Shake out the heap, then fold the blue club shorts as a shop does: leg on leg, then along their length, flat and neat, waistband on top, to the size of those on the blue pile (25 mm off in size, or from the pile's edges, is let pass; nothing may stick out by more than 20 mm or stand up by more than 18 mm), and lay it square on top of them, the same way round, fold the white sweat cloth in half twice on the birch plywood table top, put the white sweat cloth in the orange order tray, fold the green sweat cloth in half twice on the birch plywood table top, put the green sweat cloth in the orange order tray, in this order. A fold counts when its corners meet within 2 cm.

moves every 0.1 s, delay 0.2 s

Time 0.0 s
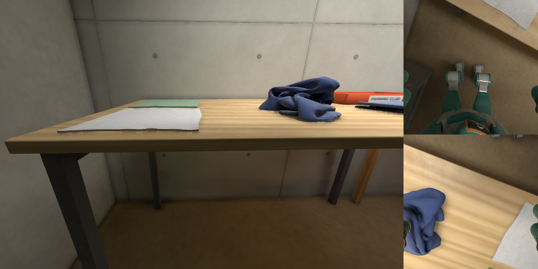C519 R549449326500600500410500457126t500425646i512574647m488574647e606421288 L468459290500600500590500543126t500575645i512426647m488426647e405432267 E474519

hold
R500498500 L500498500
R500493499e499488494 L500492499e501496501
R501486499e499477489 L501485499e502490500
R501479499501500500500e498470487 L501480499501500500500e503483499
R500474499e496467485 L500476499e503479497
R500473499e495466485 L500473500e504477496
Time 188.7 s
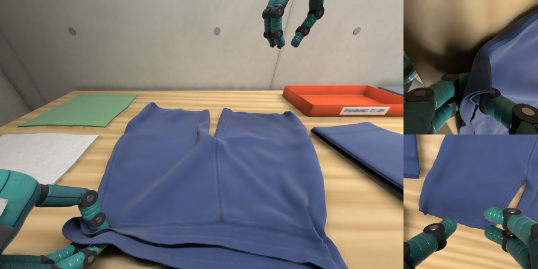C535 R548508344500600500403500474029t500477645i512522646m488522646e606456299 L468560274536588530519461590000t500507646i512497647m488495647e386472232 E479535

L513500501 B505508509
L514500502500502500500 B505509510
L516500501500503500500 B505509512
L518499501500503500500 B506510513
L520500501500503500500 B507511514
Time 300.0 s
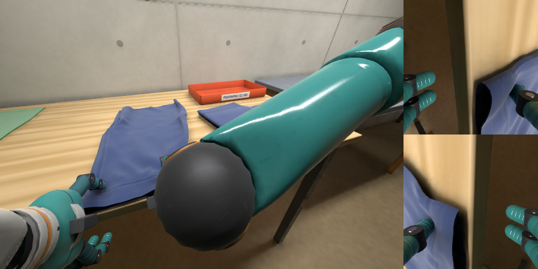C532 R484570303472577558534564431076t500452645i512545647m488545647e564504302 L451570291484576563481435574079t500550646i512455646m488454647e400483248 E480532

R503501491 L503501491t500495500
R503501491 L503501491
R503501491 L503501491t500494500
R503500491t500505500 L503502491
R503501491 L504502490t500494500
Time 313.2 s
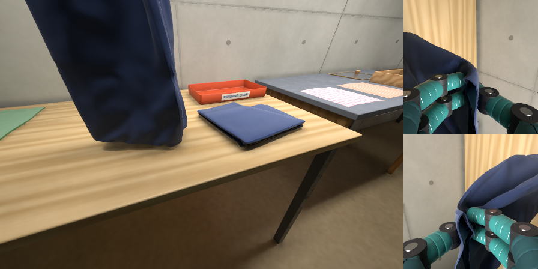C532 R473443337469570565531572438000t500491646i512504646m488506648e563424300 L441442326483570570483428568000t500505646i512487646m488490648e404413228 E480532

hold
hold
hold
hold
hold
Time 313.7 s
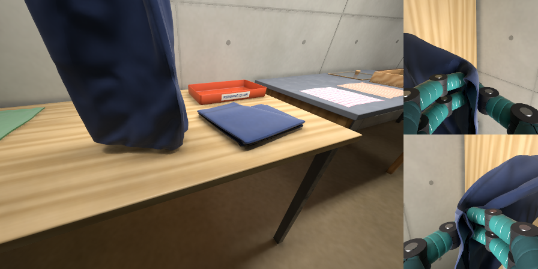C532 R473443337468570565531572438000t500492646i512504646m488506648e563424300 L441442326483570570483428568000t500505646i512487646m488490648e404413228 E480532

hold
hold
hold
hold
hold
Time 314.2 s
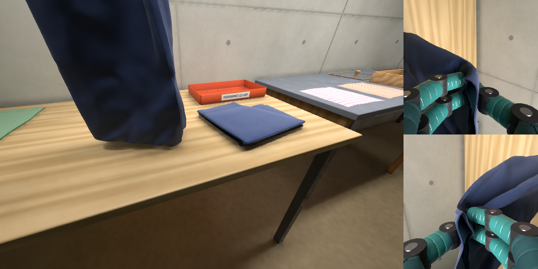C532 R473443337469570565531572438000t500492646i512504646m488506648e563424300 L441442326483570570483428568000t500505646i512487646m488490648e404413228 E480532

hold
hold
hold
hold
hold
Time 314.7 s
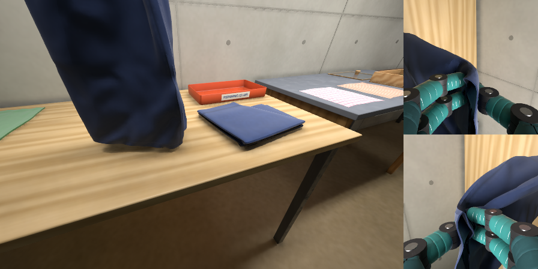C532 R473443337468570565531572438000t500492646i512504646m488506648e563424300 L441442326483570570483428568000t500505646i512487646m488490648e404413228 E480532

hold
hold
hold
hold
hold
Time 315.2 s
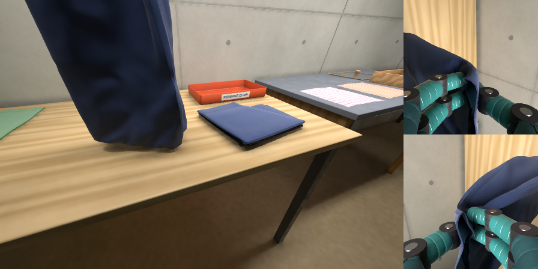C532 R473443337469570565531572438000t500492646i512504646m488506648e563424300 L441442326483570570483428568000t500505646i512487646m488490648e404413228 E480532

hold
hold
hold
hold
hold
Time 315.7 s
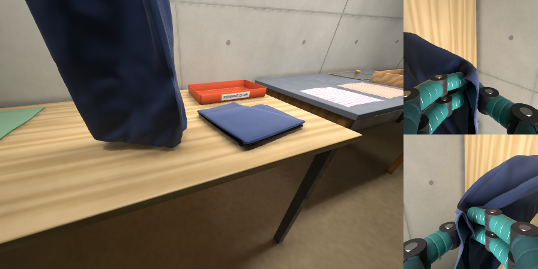C532 R473443337469570565531572438000t500492646i512504646m488506648e563424300 L441442326483570570483428568000t500505646i512487646m488490648e404413228 E480532

hold
hold
hold
hold
hold
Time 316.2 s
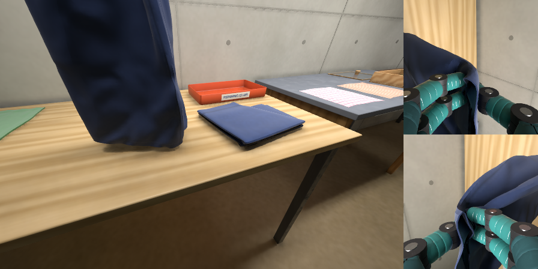C532 R473443337469570565531572438000t500492646i512504646m488506648e563424300 L441442326483570570483428568000t500505646i512487646m488490648e404413228 E480532

hold
hold
hold
hold
hold
hold
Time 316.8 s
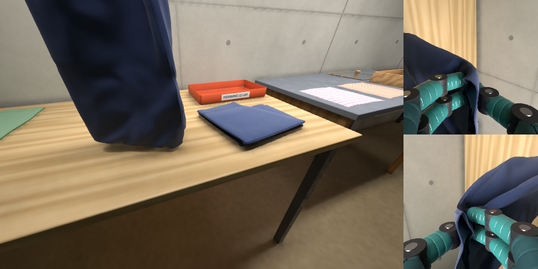C532 R473443337469570565531572438000t500492646i512504646m488506648e563424300 L441442326483570570483428568000t500505646i512487646m488490648e404413228 E480532

hold
hold
hold
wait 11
R499496502 L499496502
R498491504 L498492505
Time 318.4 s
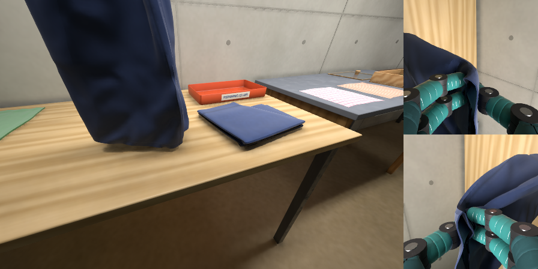C532 R473443337469570565531572438000t500492646i512504646m488506648e563424300 L441442326483570570483428568000t500505646i512487646m488490648e404413228 E480532

R497486507 L497488507
R496484510 L496486509
R496484512 L496485511
R495487514 L496486512
R495491515501499501500 L495490513501499500500
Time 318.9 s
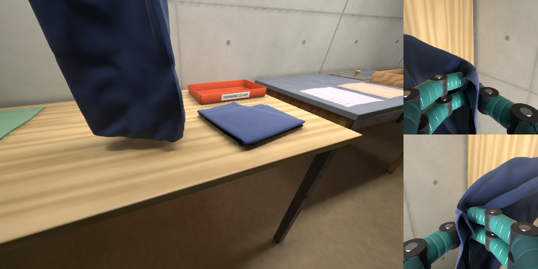C532 R471436343469570564531572437000t500492646i512504646m488506648e559422299 L439435331483570570483428568000t500505646i512487646m488490648e407413231 E480532

R496495516502498501500 L495495514502498501500
R496497517502498501500 L496497515502498501500
R497497518502498501500 L498498515502498501500e510498508
R498497519502497502500 L498498515503497501500
R499497519503497502500 L499497516503497501500
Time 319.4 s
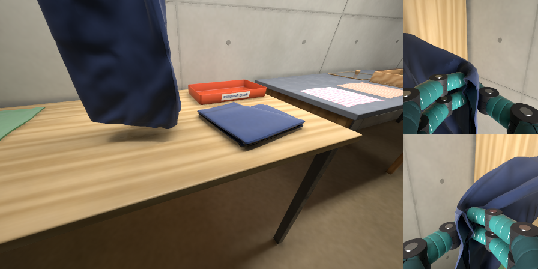C532 R468434351466568565532573440000t500492646i512504646m488506648e556423300 L437433338480568570482427566000t500505646i512487646m488490648e411413235 E480532

R500497520 L500498517502497501500
R500498520502498501500 L501499518502497501500
R501498521502497501500 L501499518503497501500
R501497521502497502500 L502498519503497501500
R501498522502497502500 L503498519502497501500
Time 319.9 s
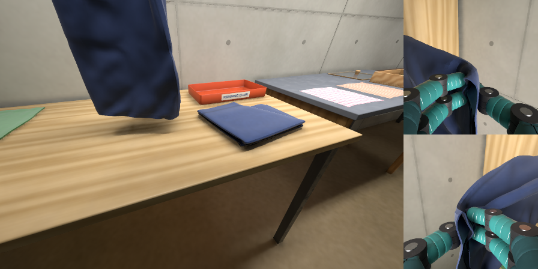C532 R468432362461565565533576444000t500492646i512504646m488506648e555426301 L437432348475565572480424561000t500505646i512487646m488490648e418414242 E480532

R502499523503497501500 L503499520502497501500
R503499524503497501500 L504500521503497501500
R503499524502498501500 L504499522503497501500
R503499525502498502500 L504499522502497501500
R503499526502497502500 L505499523502497501500
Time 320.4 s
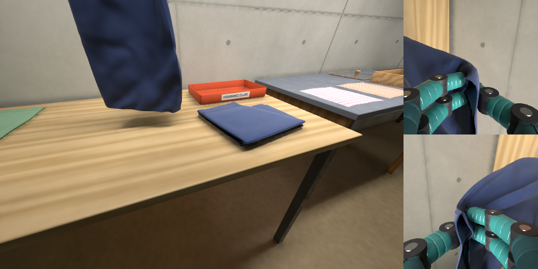C532 R469432375456562565534579449000t500492646i512504646m488506648e552428302 L439432359470562573477421557000t500505646i512487646m488490648e429417250 E480532

R504499525502498501500 L505499521502498501500
R504499522502498501500 L505499519502498501500
R502499516 L503499514
R502499511501499501500 L502500509502499500500
L501500505
